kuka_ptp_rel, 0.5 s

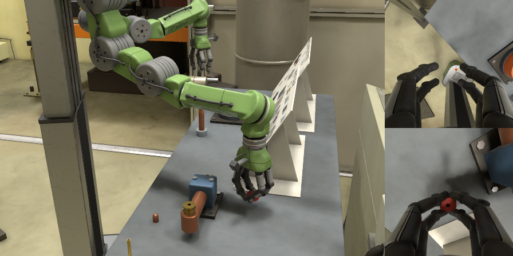R joints 38 6 54 30 145 109 -26, 465 -501 42, 0 0 -100, -68 73 0, 0, tips 19 -7 143, 18 8 144, -18 5 143, -18 -9 144. L joints 30 -32 92 44 48 -131 134, 410 386 141, 0 0 -100, 43 -90 0, 40, tips 18 28 147, 18 -28 146, -18 -28 146, -18 27 146. Torso joints 823. Base. Camera 244 -1494 699, 6 91 -41, 100 -8 -2

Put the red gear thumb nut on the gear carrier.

R: PTP_REL {A1 -4.88, A2 -28.27, A3 31.27, A4 9.57, A5 -10.83, A6 19.10, A7 -32.56}
L: PTP_REL {A1 -0.01, A2 0.00, A3 0.18, A4 -0.08, A5 0.11, A6 -0.18, A7 0.13}
L: GRIP(40.3)
SET_torso({t1 -1.1})
